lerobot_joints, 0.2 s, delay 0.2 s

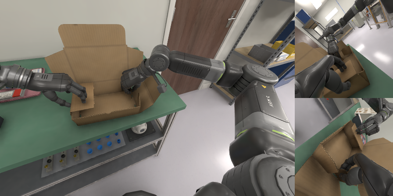R joints 97 63 -85 110 88 -55 -37, 530 -226 51, 38 -17 -91, 24 97 -8, 0, tips 16 40 124, 24 54 125, 7 52 125, -10 43 56, -22 42 50. L joints 83 25 -58 80 112 -76 -55, 521 0 94, -3 -30 -95, 22 93 -29, 39, tips 15 -19 125, 23 -75 125, 7 -72 125, -10 -40 66, -22 -39 60. Torso joints 179. Base. Head -32 38. Camera 150 -46 441, 56 -41 -72, -52 -85 9
{"right_j1.pos": 97.4, "right_j2.pos": 62.8, "right_j3.pos": -84.6, "right_j4.pos": 110.4, "right_j5.pos": 88.4, "right_j6.pos": -54.6, "right_j7.pos": -37.3, "right_grip.pos": 0, "right_thumb_x.pos": 15.8, "right_thumb_y.pos": 40.1, "right_thumb_z.pos": 124.0, "right_index_x.pos": 24.1, "right_index_y.pos": 54.2, "right_index_z.pos": 124.9, "right_middle_x.pos": 6.8, "right_middle_y.pos": 52.0, "right_middle_z.pos": 124.6, "right_ring_x.pos": -10.5, "right_ring_y.pos": 43.2, "right_ring_z.pos": 56.1, "right_little_x.pos": -22.0, "right_little_y.pos": 41.8, "right_little_z.pos": 50.4, "left_j1.pos": 82.8, "left_j2.pos": 25.2, "left_j3.pos": -58.1, "left_j4.pos": 79.8, "left_j5.pos": 112.2, "left_j6.pos": -76.1, "left_j7.pos": -54.6, "left_grip.pos": 41, "left_thumb_x.pos": 14.7, "left_thumb_y.pos": -19.2, "left_thumb_z.pos": 124.7, "left_index_x.pos": 23.5, "left_index_y.pos": -75.0, "left_index_z.pos": 125.3, "left_middle_x.pos": 6.6, "left_middle_y.pos": -71.7, "left_middle_z.pos": 125.3, "left_ring_x.pos": -10.0, "left_ring_y.pos": -40.4, "left_ring_z.pos": 65.8, "left_little_x.pos": -21.6, "left_little_y.pos": -39.2, "left_little_z.pos": 59.5, "t1.pos": 179.2, "forward.pos": 0.0, "left.pos": 0.0, "turn_left.pos": 0.0, "pan.pos": -31.6, "tilt.pos": 38.0}

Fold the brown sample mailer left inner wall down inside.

{"right_j1.pos": 97.2, "right_j2.pos": 62.6, "right_j3.pos": -84.8, "right_j4.pos": 109.8, "right_j5.pos": 88.5, "right_j6.pos": -54.6, "right_j7.pos": -37.7, "right_grip.pos": 0, "right_thumb_x.pos": 17.1, "right_thumb_y.pos": 57.3, "right_thumb_z.pos": 117.7, "right_index_x.pos": 21.7, "right_index_y.pos": 44.4, "right_index_z.pos": 121.0, "right_middle_x.pos": 6.0, "right_middle_y.pos": 47.1, "right_middle_z.pos": 122.6, "right_ring_x.pos": -10.7, "right_ring_y.pos": 43.4, "right_ring_z.pos": 56.1, "right_little_x.pos": -21.6, "right_little_y.pos": 41.8, "right_little_z.pos": 50.3, "left_j1.pos": 83.3, "left_j2.pos": 24.9, "left_j3.pos": -59.2, "left_j4.pos": 79.5, "left_j5.pos": 111.0, "left_j6.pos": -76.7, "left_j7.pos": -54.4, "left_grip.pos": 33, "left_thumb_x.pos": 15.3, "left_thumb_y.pos": -24.5, "left_thumb_z.pos": 123.7, "left_index_x.pos": 23.7, "left_index_y.pos": -67.2, "left_index_z.pos": 124.9, "left_middle_x.pos": 6.4, "left_middle_y.pos": -66.8, "left_middle_z.pos": 124.4, "left_ring_x.pos": -10.1, "left_ring_y.pos": -40.4, "left_ring_z.pos": 65.8, "left_little_x.pos": -21.1, "left_little_y.pos": -39.3, "left_little_z.pos": 59.2, "t1.pos": 179.8, "forward.pos": 0.0, "left.pos": 0.0, "turn_left.pos": 0.0, "pan.pos": -31.6, "tilt.pos": 38.0}
